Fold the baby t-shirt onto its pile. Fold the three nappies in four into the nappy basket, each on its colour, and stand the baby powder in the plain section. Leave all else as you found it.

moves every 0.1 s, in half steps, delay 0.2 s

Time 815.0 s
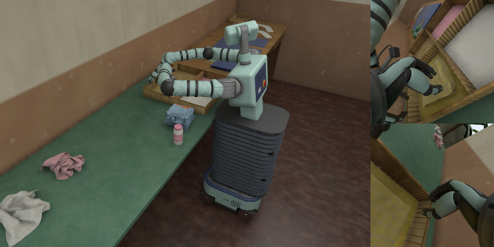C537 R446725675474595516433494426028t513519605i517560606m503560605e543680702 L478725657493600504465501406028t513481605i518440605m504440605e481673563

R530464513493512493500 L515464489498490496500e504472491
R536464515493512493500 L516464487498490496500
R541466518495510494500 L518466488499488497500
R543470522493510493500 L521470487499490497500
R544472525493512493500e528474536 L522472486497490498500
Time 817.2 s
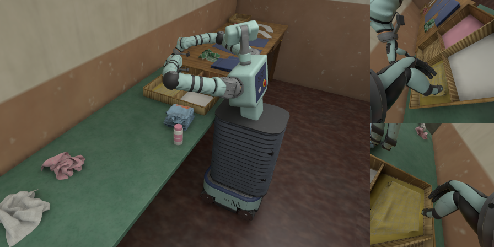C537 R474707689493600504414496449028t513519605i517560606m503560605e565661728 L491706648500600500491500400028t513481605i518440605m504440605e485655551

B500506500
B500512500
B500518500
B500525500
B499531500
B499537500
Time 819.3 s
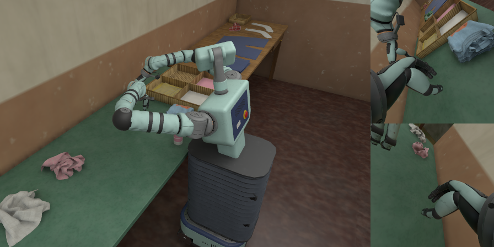C537 R428707601493600504414496449028t513519605i517560606m503560605e519661640 L445706559500600500491500400028t513481605i518440605m504440605e439655463

B499567500
B500564500
B500560500
B499556500
B499552500
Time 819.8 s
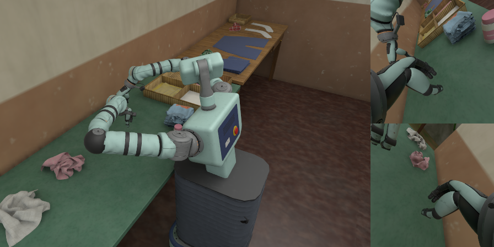C537 R411706568493600504414496449028t513519605i517560606m503560605e501661607 L427706526500600500491500400028t513481605i518440605m504440605e422655430

B499547500
B499542500
B500537500
B500531500
L503498502500500500500 B500525500
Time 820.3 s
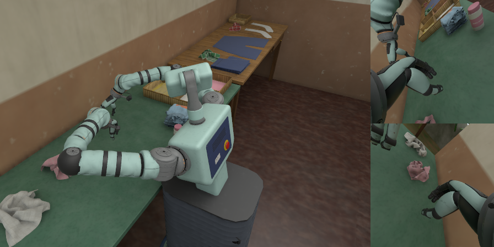C537 R398706543493600504414496449028t513519605i517560606m503560605e489661583 L415706501500600500491500400028t513481605i518440605m504440605e409655405

B500518500
L505496503 B500512500
hold
hold
hold
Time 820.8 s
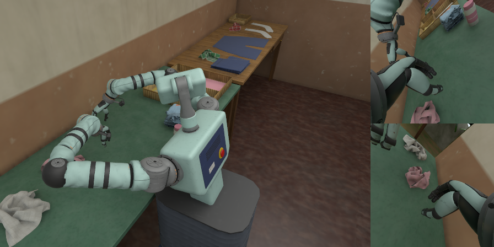C537 R392707532493600504414496449028t513519605i517560606m503560605e483661572 L409707490500600501491500400028t513481605i518440605m504440605e403656394

hold
hold
L489504495500492500500t499501500i500499500m500499500
L475514495500484500500t499504500i500496500m500497500
L460524495500478500500
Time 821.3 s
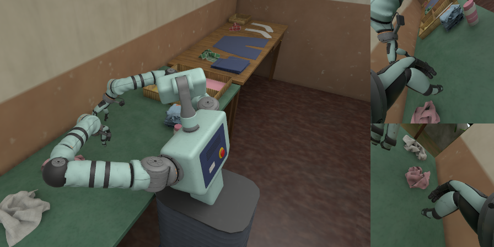C537 R392707532493600504414496449028t513519605i517560606m503560605e482661571 L409707491500600500491500400028t513481605i518440605m504440605e403656394

L451530493500472500500t500503500
L447534493501468503500i500499500
L448534494501468503500
L448534494500468500500
L448534494500468500500
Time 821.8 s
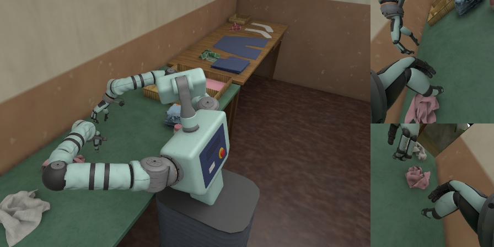C537 R392707532493600504414496449028t513519605i517560606m503560605e482661571 L397714489500600500514500401035t512484605i518437605m504437605e403658393

L448534494501468503500
L451532493501470503500
L460524495501476503500
L473516496499482502500
L489506498
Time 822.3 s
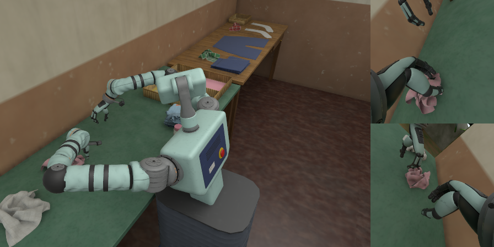C537 R392707532493600504414496449028t513519605i517560606m503560605e483661571 L382724487500600500543500410035t513484605i518437605m504437605e402662394

L498498499
L503496499502500501500
hold
hold
L495496497500492500500
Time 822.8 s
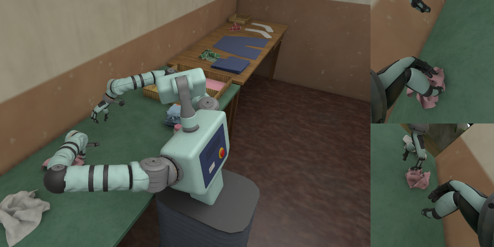C537 R392707532493600504414496449028t513519605i517560606m503560605e483661571 L378727487499600500550500413035t513484605i518437605m504437605e401664395

L490498493500484500500
L485498490500478500500
L480498486500472500500
L477496487499470502500
L477496487499470502500
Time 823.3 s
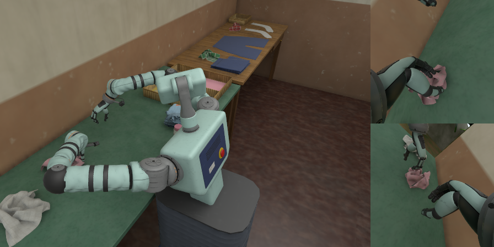C537 R392707532493600504414496449028t513519605i517560606m503560605e483661571 L376727485500600500559500419035t513484605i518437605m504437605e401664395

L477498487500470500500
L476500489500470500500e498496513
L476502489499470502500
L477502487499470502500
L477502487500470500500
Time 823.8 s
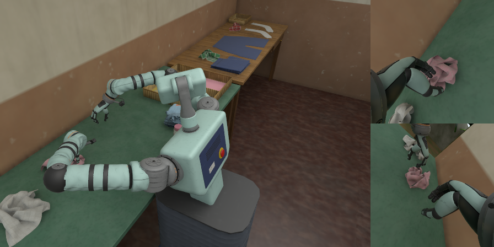C537 R392707532493600504414496449028t513519605i517560606m503560605e483661571 L368727482500600500579500439035t513484605i518437605m504437605e401663396

L475500488502470501500
L476502489501470503500
L476502489499470502500
L476504489500470500500
L476506489500470500500
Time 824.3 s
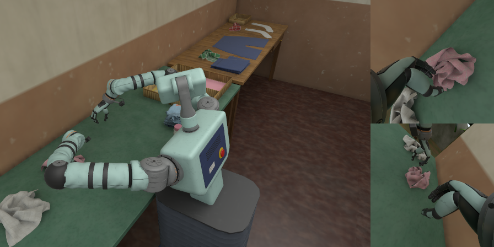C537 R392707532493600504414496449028t513519605i517560606m503560605e483661571 L361729478499600500593501464035t513484605i518437605m504437605e401663399

L475512488499470502500
L472518488499470502500
L473528489500470500500
L478536490500472500500
L487544494499482502500e496524531
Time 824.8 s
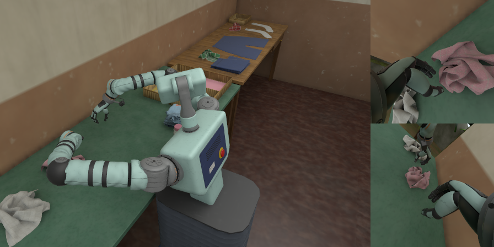C537 R392707532493600504414496449028t513519605i517560606m503560605e483661571 L353732475500600500600500492035t513484605i518437605m504437605e400665404

L496548499499492502500
L500540500
L501528498
L502514497
hold
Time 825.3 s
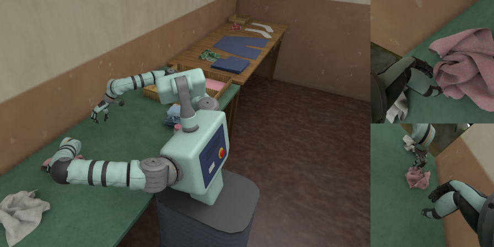C537 R392707532493600504414496449028t513519605i517560606m503560605e483661572 L349745474500600499600500507035t513484605i518437605m504437605e399671410

hold
hold
hold
L503500499
L503502499
L503502499
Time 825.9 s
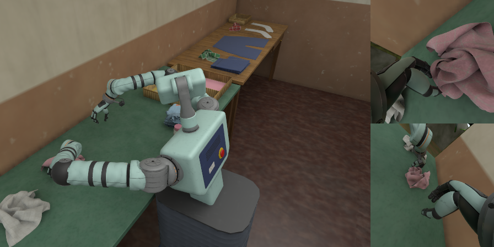C537 R392707532493600504414496449028t513519605i517560606m503560605e483661571 L349747473500600499600500507035t513484605i518437605m504437605e399672410

L503502499
L503502499
L503502499
L503504499
L501504498
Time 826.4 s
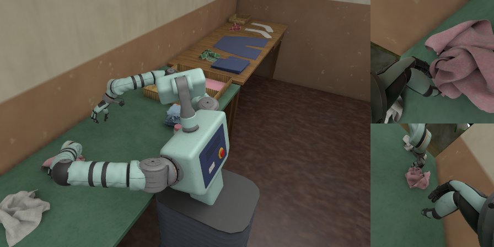C537 R392707532493600504414496449028t513519605i517560606m503560605e483661572 L349748473500600499600500507035t513484605i518437605m504437605e399673411

L501504498
hold
hold
Lt500497500i500503500m500503500
Lt500495500i500505500m500505500
hold
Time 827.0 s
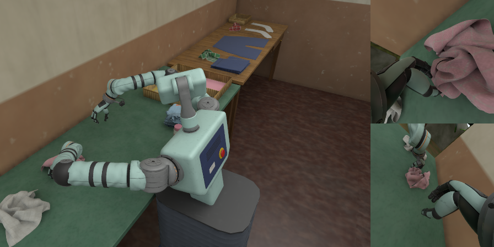C537 R392707532493600504414496449028t513519605i517560606m503560605e482662571 L349749474499600499600501507035t512484604i518437605m504437605e399674411

L502502497t500495500i500505500m500505500
Lt500495500i500505500m500505500
Li500505500m500505500
Lt500495500i500505500m500505500
Lt500495500i500505500m500505500
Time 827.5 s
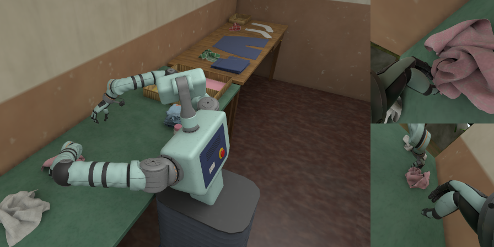C537 R392707532493600504414496449028t513519605i517560606m503560605e482662571 L349749473499600499600501507023t512479605i518442605m504444605e399674411

Lt500495500i500505500m500505500
L501502498t500495500i500505500m500505500
Lt500495500i500505500m500505500
Lt501494500i500505500m500505500
Lt501494500i500505500m500506500
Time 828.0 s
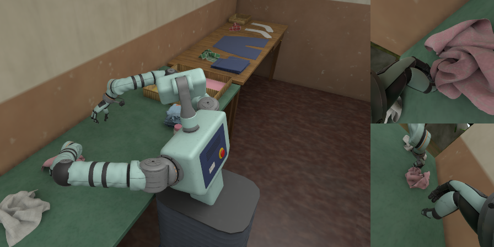C537 R392707532493600504414496449028t513519605i517560606m503560605e482662571 L349749473499600499600501507011t512474605i518449605m504452606e399674411

Lt501494500i500505500m500506500
Lt500493499i500506500m500507499
Lt500497499i500506499m500502499
Li500507499
Lt500494498i499503499m500503498
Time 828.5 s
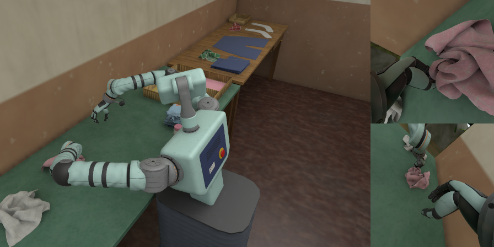C537 R392706532493600504414496449028t513519605i517560606m503560605e482662571 L349749473499600499600501507001t513470606i518455606m504457607e399674411

Lt500490497i499505498m500505498
Lt501486496i499506498m500506498
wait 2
Li499507497m501506497
R503498499 L502496497t501481494i498510496m501507497
R506498502 L502478497t502473488i498516492m501510495
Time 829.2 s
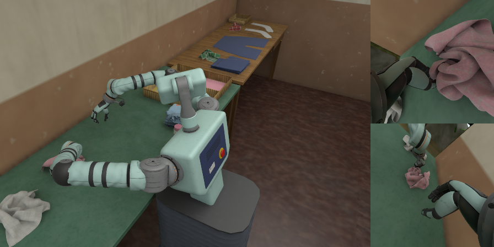C537 R392706532493600504414496449028t513519605i517560606m503560605e482662571 L349749473500600499600500507000t513469605i518458606m503458606e399674411

R511498505 L502456497502500501500t503468483i498520489m501512493
R519496508499500497500 L507436497502504501500t504468483i499522489
R528496509498500496500 L512424496499510502500
R533496508498500496500 L518422498500514500500i498522489
R536496510498500496500 L524422500500518500500
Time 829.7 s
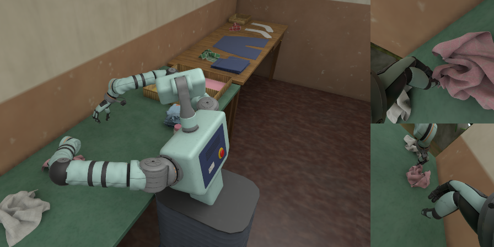C537 R395707534494600504414497449028t513519605i517560606m503560605e484661573 L350739473499600500600501505000t513466605i517456606m504461605e399669408

R539496510498500496500 L533424501500522500500e510458475
R542496507496500495500 L540426501500522500500
R546494507496500495500 L543428501499520497500
R548496508496500495500 L545430502499520497500
R545496509498500496500 L545430502500522500500
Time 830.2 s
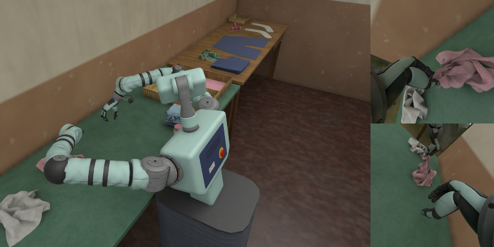C537 R405706536498600501414499449028t513519605i517560606m503560605e492660578 L358719473498600500599502486000t513466605i518457606m504461605e402658399

R540494508498500496500 L544432503500524500500
R540494508499500497500 L545434504498528499500
R542494507 L547436506499530497500
R540494505 L550438508499530497500
R540494505 L552436509500530500500
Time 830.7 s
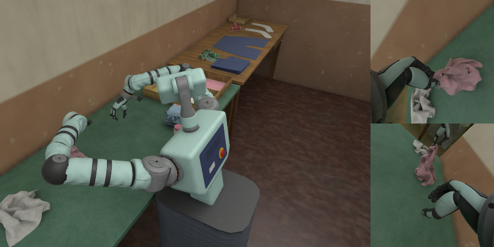C537 R417706539500600500414500450028t513519605i517560606m503560605e502659582 L370701474498600500593502464000t513466605i518457606m504461605e405650392

R540494505 L553438512500530500500
R537496503 L550444512501528498500
R528496502 L541458511501522498500
R518496502 L527472506498514499500t504470484
L513486502498508499500
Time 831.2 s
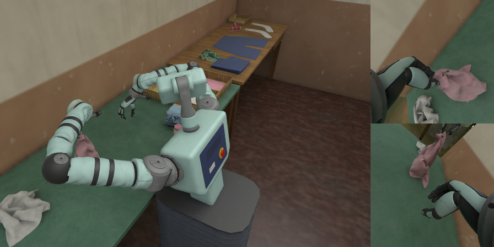C537 R427705541500600500414500450028t513519605i517560606m503560605e511657585 L384685478499600501580502440000t513466605i518457606m504461605e409644388

R503498499
hold
hold
hold
hold
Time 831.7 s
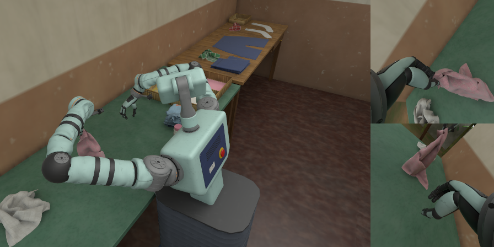C537 R428705541501600500414501450028t513519605i517560606m503560605e514657586 L386683479499600500577501436000t512466605i518457606m504461605e409643388

R501496498
L502498497
hold
hold
hold
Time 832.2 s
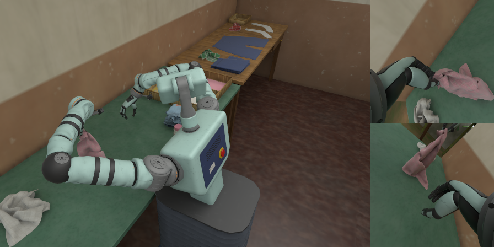C537 R428705541501600500414501450028t513519605i517560606m503560605e513657585 L386683478499600500577501436000t512466605i518457606m504461605e409643388

hold
R501490498 L503484499502500501500
R504474498e499496497 L504468498e503484502
R504456498502500501500e501488496 L505454496e503472502
R505444496e500476493 L507444497e505464503
R505442496e498474492 L504442498e505464506
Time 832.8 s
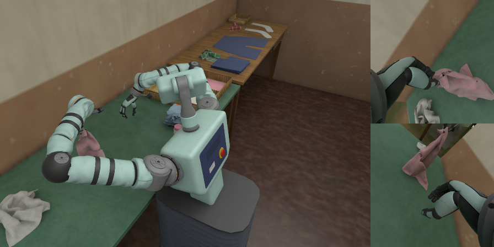C537 R428702541501600500414501449028t513519605i517560606m503560605e514657585 L386680478499600501577501436000t512466605i518457606m504461605e410642387

R501452498e498476492 L501452498e505468506
R499464502e498480492 L499464502e504472505
R499464502e500478493 L497464501e504470505
R500460500e498476492 L500460500e504470505
R501464498e498480492 L501466498e504474505
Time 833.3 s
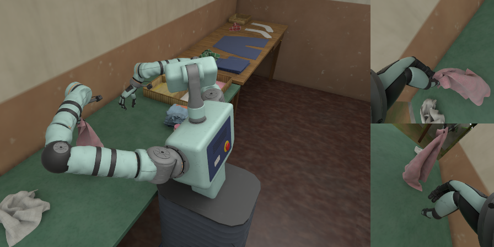C537 R428689541500600500414501450028t513519605i517560606m503560605e514649583 L387666478499600501577501436000t512466605i518457606m504461605e412632388

R501478498500500500500e497488493 L501478498e501480506
Re496502495 L500492500e498496506
hold
hold
hold
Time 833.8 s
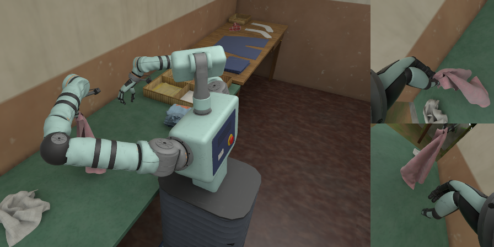C537 R428682541501600500414501449028t513519605i517560606m503560605e515645581 L386660478499600501577501436000t512466605i518457606m504461605e413625389

hold
L504494498500500500500
R504496498
B497501500
B486504500
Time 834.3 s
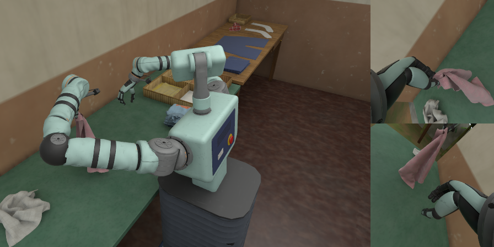C537 R428682541501600500414501450028t513519605i517560606m503560605e515645582 L386660478499600501577501436000t512466605i518457606m504461605e413626389

B475508499
B473509499
B481506499
hold
R487508513497500498500
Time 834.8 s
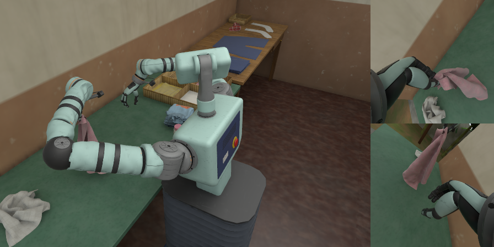C537 R435682535500600500414500450028t513519605i517560606m503560605e522645575 L393660472499600500577501436000t512466605i518457606m504461605e419625382

hold
hold
hold
hold
hold
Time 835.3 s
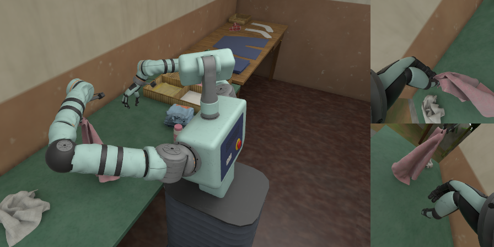C537 R434683535502600499414501450028t513519605i517560606m503560605e522645574 L392661473500600500577500436000t512466605i518457606m504461605e420626382

hold
R495502504
hold
R503496499
hold
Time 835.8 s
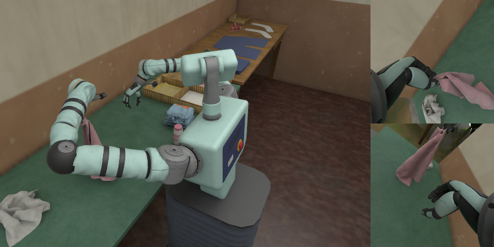C537 R436682533501600500414500450028t513519605i517560606m503560605e522645574 L394660471499600501577501436000t512466605i518457606m504461605e420626381

hold
hold
hold
hold
hold
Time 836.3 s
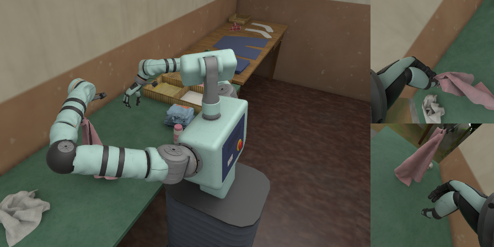C537 R436682533501600500414500450028t513519605i517560606m503560605e523645574 L394660471499600501577501436000t512466605i518457606m504461605e420626381

hold
hold
hold
hold
hold
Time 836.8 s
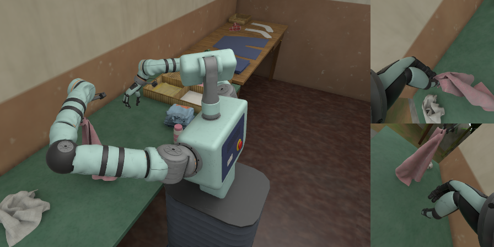C537 R436682533501600499414500450028t513519605i517560606m503560605e523645574 L394660471499600501577501436000t512466605i518457606m504461605e420626381

hold
hold
hold
hold
hold
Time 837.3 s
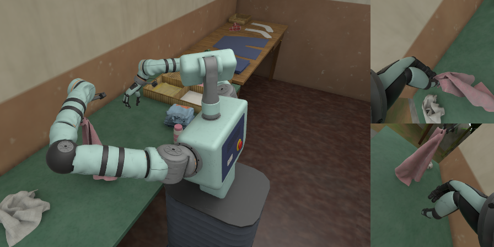C537 R436682533501600499414500450028t513519605i517560606m503560605e523645574 L394660471499600501577501436000t512466605i518457606m504461605e420626381

hold
hold
hold
hold
hold
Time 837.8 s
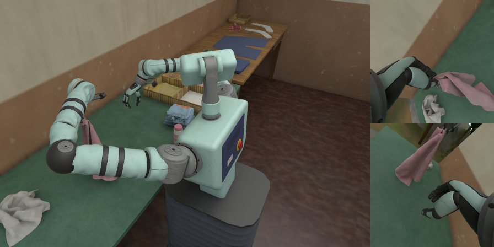C537 R436682533501600499414500450028t513519605i517560606m503560605e523645574 L394660471499600501577501436000t512466605i518457606m504461605e420626381

hold
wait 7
R501500498i500499500m500499500 L507486500500506500500
Rt500497500i500503500m500503500 L512474501500514500500
R500502500500498500500 L517462500500520500500
R499504502t500497500 L520456499500524500500
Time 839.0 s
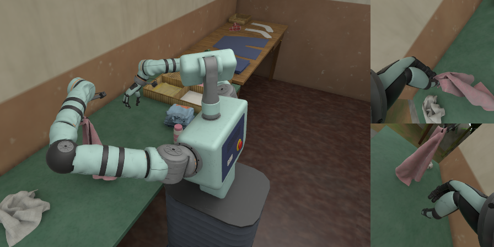C537 R436682533501600500414500450028t513519605i517560606m503560605e523645574 L394658471499600500574501433000t512466605i518457606m504461605e420625381

R496504502500498500500 L522454500500526500500
R496504502500496500500 L522454503500526500500
R498504503 L521456505500526500500
R498504503502498501500 L519460504500526500500
R499504502502498501500 L519462501500526500500
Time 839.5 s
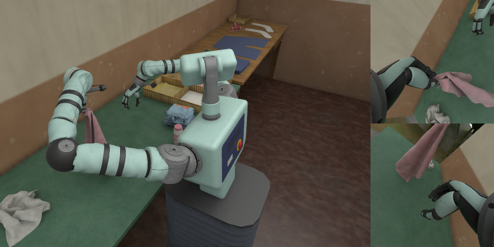C537 R435684534501600499415501447034t512516605i518563606m503563606e522647574 L400647472499600500557501418000t512466605i518457606m504461605e421623381

R499506502500498500500 L519466501500528500500
R499506502500498500500 L518470502500528500500
R499506502500498500500 L516476501501526498500
R498504503500498500500 L514482500498526499500
R498504503500496500500 L513484502500526500500
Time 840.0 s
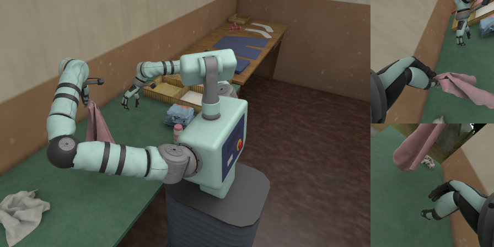C537 R434686535501600500416501446034t512516605i517563606m503563606e521648573 L404638473499600501534501406000t512466605i518457606m504461605e421622382

R499504504 L515488503500526500500
R501506503 L516490501500526500500
R501506503500498500500 L517490500500526500500
R499504502 L517490497500526500500
R499504502500498500500 L517492497500526500500
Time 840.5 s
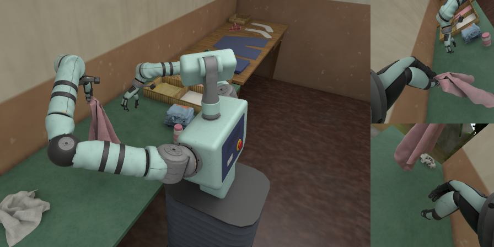C537 R433689536501600500417501444034t512516605i518563606m503563606e520650573 L408636474499600500510500400000t512466605i518457606m504461605e420623385

R501506503502496501500 L517494500500526500500
R501506503 L514494500500526500500
R499504502500498500500 L514494500500526500500
R499504502500498500500 L514492500500526500500
R501506503500498500500 L513492499500526500500
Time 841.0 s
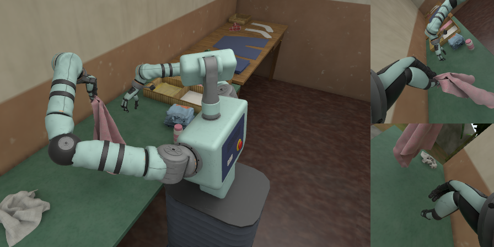C537 R432691538501600500419501442034t512516605i518563606m503563606e520651573 L412634474499600500485500401000t512466605i518457606m504461605e419624388

R501506503500498500500 L512494501500526500500
R499506502500498500500 L511496502500526500500
R497508501500498500500 L509496504500526500500
R496508502500498500500 L507498505500526500500
R496508502500496500500 L501504506500520500500
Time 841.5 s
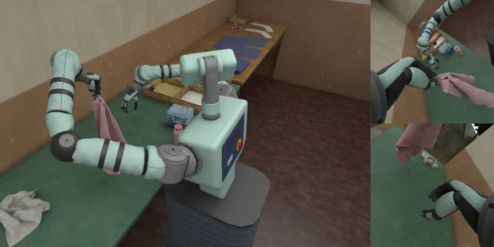C537 R431693538501600500420501440034t512516605i517563606m503563606e519653573 L415633475499600501461500408000t512466605i518457606m504461605e418626392

R496510499500494500500 L493512507498512499500
R493512500502494501500 L482528512500508500500
R490514500502494501500 L472544517500506500500
R488516499500494500500 L464556521500504500500
R488518499500496500500 L463560523500504500500
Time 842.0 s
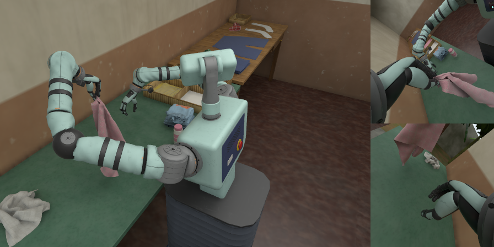C537 R429697539501600500423501437034t512516605i517563606m503563606e517656572 L412638478500600501448501415000t512466605i518457606m504460605e417628398

R488516499500496500500 L465556522
R490514500500494500500 L471550521
R490514500501494503500 L472548520
R489514498501494503500 L473546518
R487514498500494500500 L474546516
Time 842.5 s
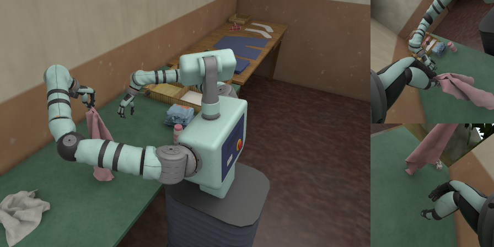C537 R426703540502600500426501432034t512516605i517563606m503563606e513659570 L402654484501600500446501416000t512466605i518457606m504460605e415637404

R485514497500494500500 L476544517
R488510499 L481534514
R493506500502498501500 L487522508
R497502498 L496510502
hold
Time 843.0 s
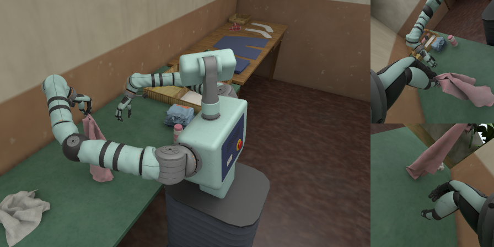C537 R422707540501600500429500429034t512516605i517563606m503563606e509663567 L395666489501600500446501416000t512466605i518457606m504460605e415644411

R502496497500500500500
hold
hold
hold
hold
